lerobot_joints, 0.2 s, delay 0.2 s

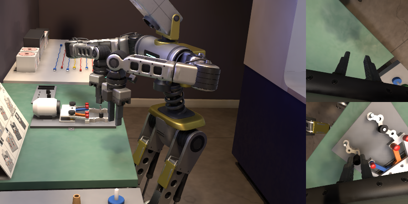R joints 80 36 -79 131 -93 99 151, 299 -96 973, 0 0 -100, 84 54 0, 17. L joints 106 58 -98 108 -80 93 -126, 420 260 1033, 0 0 -100, -9 100 0, 35. Torso joints 424. Base. Camera 1033 1367 1547, -54 -78 -33, -83 55 7
{"right_j1.pos": 79.9, "right_j2.pos": 36.0, "right_j3.pos": -79.1, "right_j4.pos": 131.0, "right_j5.pos": -93.0, "right_j6.pos": 99.1, "right_j7.pos": 151.2, "right_grip.pos": 15, "left_j1.pos": 106.2, "left_j2.pos": 58.4, "left_j3.pos": -98.1, "left_j4.pos": 107.9, "left_j5.pos": -80.1, "left_j6.pos": 92.7, "left_j7.pos": -125.9, "left_grip.pos": 32, "t1.pos": 424.1, "forward.pos": 0.0, "left.pos": 0.0, "turn_left.pos": 0.0}

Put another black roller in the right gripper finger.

{"right_j1.pos": 79.5, "right_j2.pos": 35.3, "right_j3.pos": -79.6, "right_j4.pos": 131.0, "right_j5.pos": -93.8, "right_j6.pos": 98.8, "right_j7.pos": 151.8, "right_grip.pos": 7, "left_j1.pos": 106.2, "left_j2.pos": 58.4, "left_j3.pos": -98.1, "left_j4.pos": 107.9, "left_j5.pos": -80.1, "left_j6.pos": 92.7, "left_j7.pos": -125.9, "left_grip.pos": 32, "t1.pos": 424.1, "forward.pos": -0.1, "left.pos": 0.0, "turn_left.pos": 0.0}
